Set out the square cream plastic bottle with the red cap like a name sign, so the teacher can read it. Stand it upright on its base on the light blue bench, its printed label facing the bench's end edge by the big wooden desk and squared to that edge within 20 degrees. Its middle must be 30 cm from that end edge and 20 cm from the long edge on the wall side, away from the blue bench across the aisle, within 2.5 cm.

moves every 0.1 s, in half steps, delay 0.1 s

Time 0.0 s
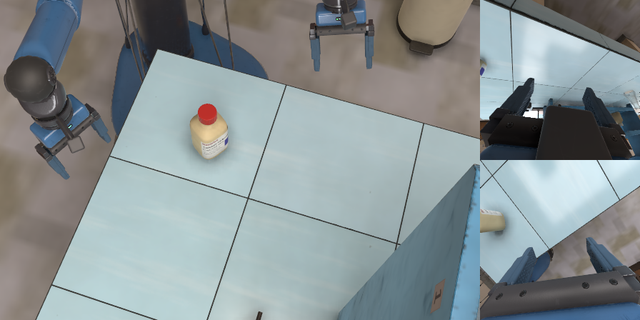C566 R422765371517598486431502428094e410735454 L550764422514587452598480494094e512739520

hold
L486498498503510493500
L465496493506528481500
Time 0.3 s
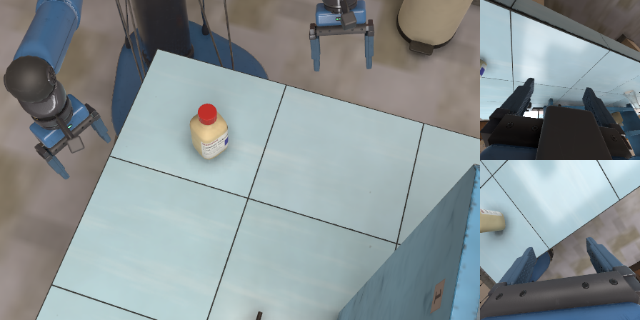C566 R422765371517598486431501428094e410735454 L549764422515587453597478491094e511739520

L447492488509544471500
L435490485512554465500
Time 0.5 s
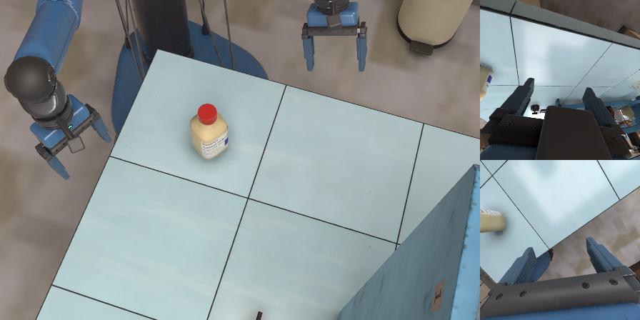C566 R422765371516598486431501427094e410735454 L543763420516587453591469474094e510739520

L430490484515558462500
L427492484515560462500
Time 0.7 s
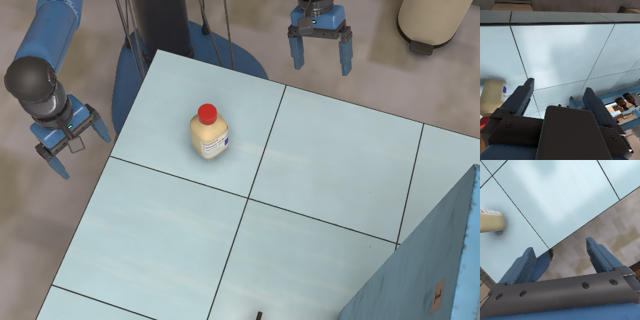C566 R422765371517598486431501427094e410735454 L533762418519587454573456448094e509739519

L428492482515560462500
L430492484518560463500
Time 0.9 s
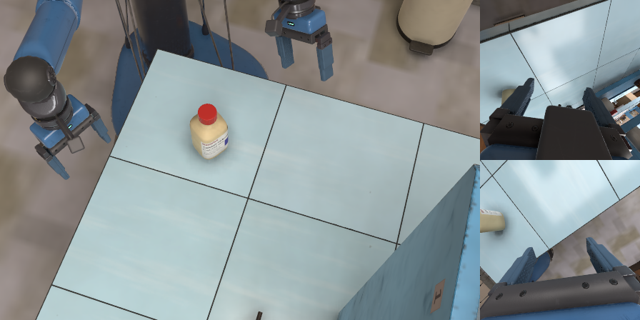C566 R422765371517598486431501427094e410735454 L527762417521586454557451434094e507739518

L430492484519558464500
L428492482519558464500
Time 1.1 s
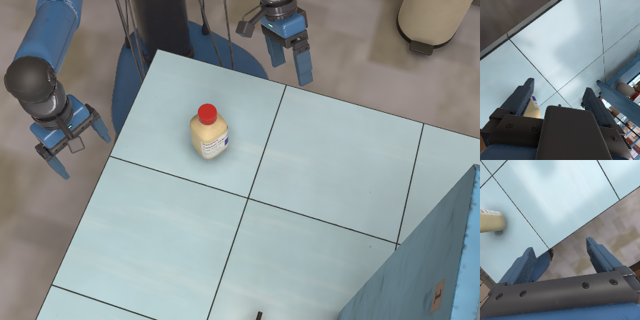C566 R422765371516598486431501427094e410735454 L519761415523586455533450420094e505738516

L428492482519560464500
L428494482519560464500
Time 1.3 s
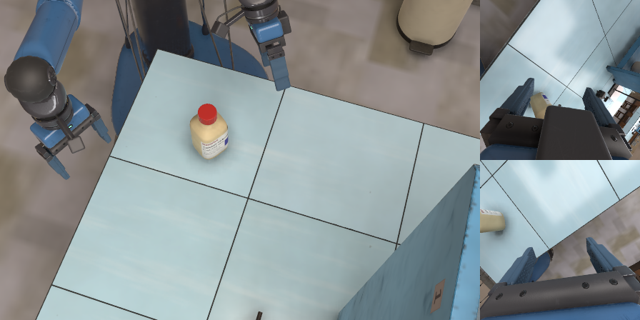C566 R422765371516598486431501427094e410735454 L511760413525586456507453412094e503738513

L428494482520560463500
L428494482522558465500
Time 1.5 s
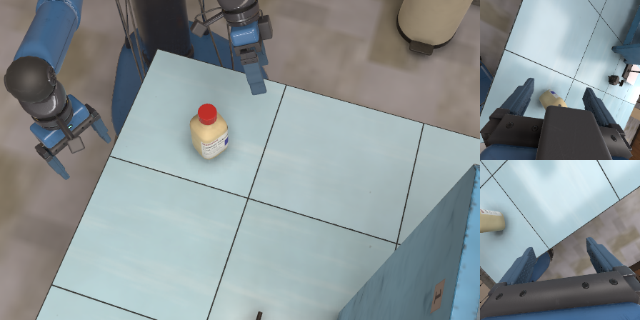C566 R422765371516598486431501427094e410735454 L503759411528586457480461410094e501737510

L429496480522558465500
L429498480522558465500
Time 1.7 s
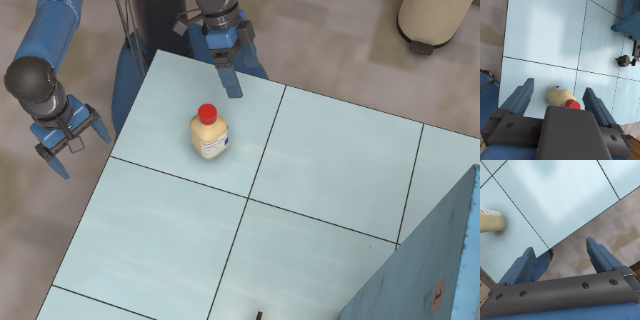C566 R422765371516598486431501427094e410735454 L493759408531585457450476417094e497735507

L432500480522554469500
L435504478520548473500
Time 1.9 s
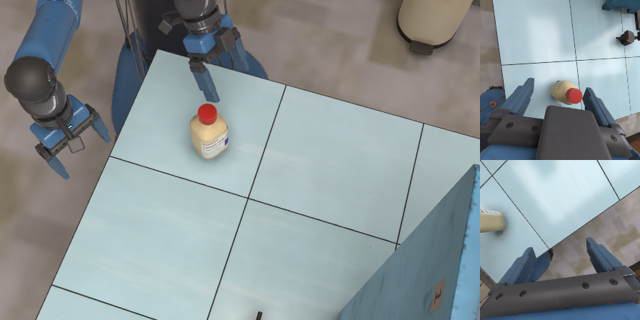C566 R422765371516598486431501427094e410735454 L486759406532585458432490427094e494734503

L447510477515536480500
L462520478509520489500
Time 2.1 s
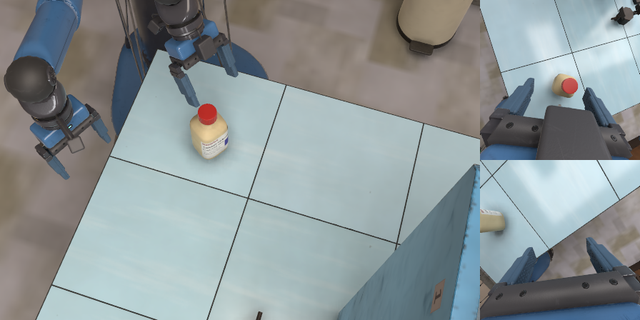C566 R422765371517598486431501427094e410735454 L481760404533585459424498435094e491732500

L480518482504508495500
L493508493
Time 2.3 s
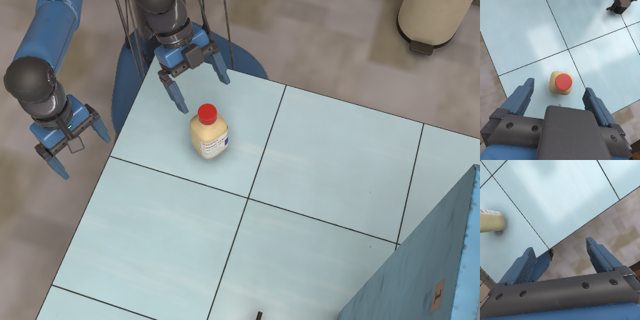C566 R422765371517598486431502427094e410735454 L479762402534585459422501437094e489731498

hold
hold
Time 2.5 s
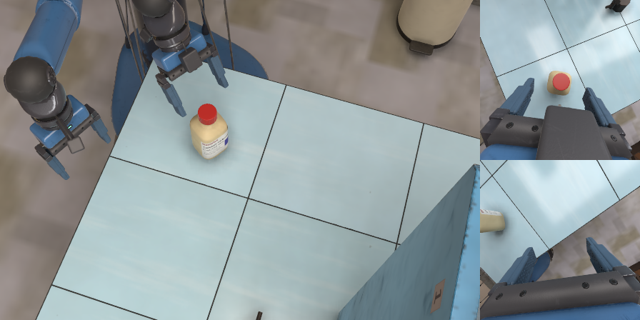C566 R422765371517598486431501427094e410735454 L478763402534585459422501437094e489731498

hold
hold
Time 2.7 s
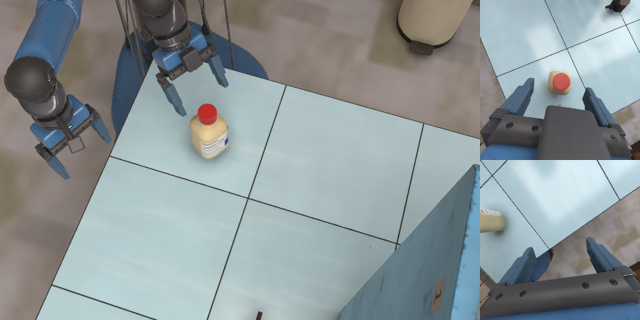C566 R422765371517598486431501427094e410735454 L479763402534585459422500437094e489731498

L500502500
R500510500e500512500 L500512500e501512502
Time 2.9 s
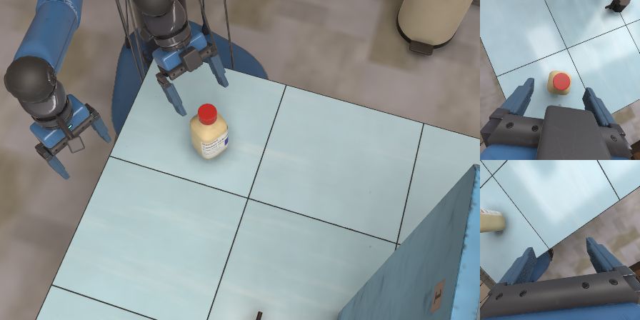C566 R422765371517598486431502427094e410735454 L478763402534585459422500437094e489731498

R500526500e500528500 L500526500e500528500
R498542501e500540503 L500540500e501540502
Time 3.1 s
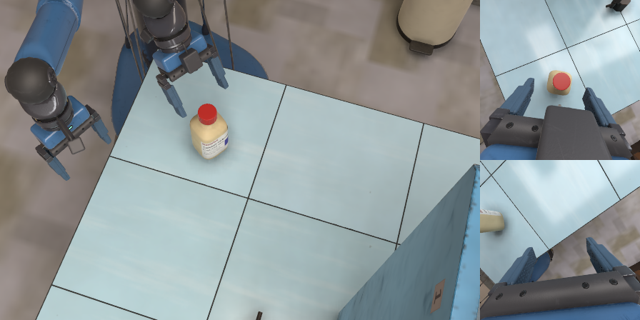C566 R422769371517598486431501427094e410738454 L478767402534585459422500437094e489734498

R500550500e500542503 L500548500e501542502
R500548500e500542503 L500548500e501542502
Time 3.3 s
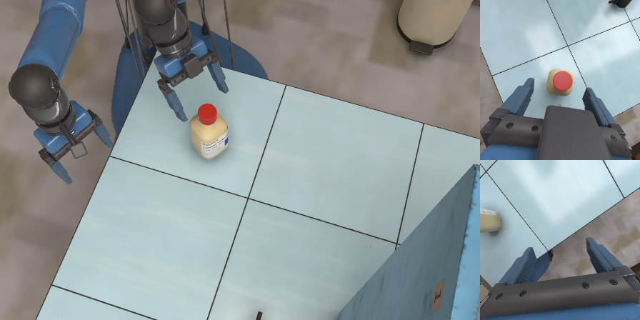C566 R422774371517598486431502427094e410742455 L478771402534585459422500437094e489738498

R500542500e501542502 L500544500e501542502
R500538500e500542500 L500538500e500542500
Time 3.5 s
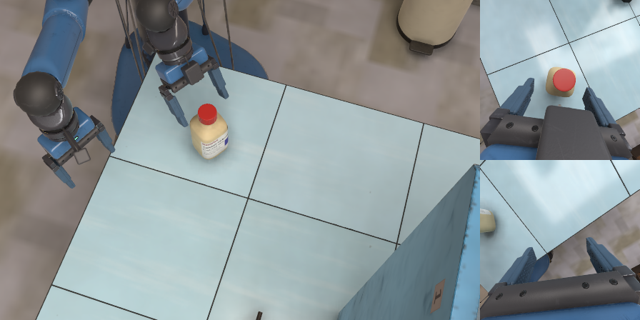C566 R422779371517598486431502427094e410747455 L478776402534585459422500437094e489743498

R501528502e500540497 L500528500e499540498
Re500522497 Le499524498
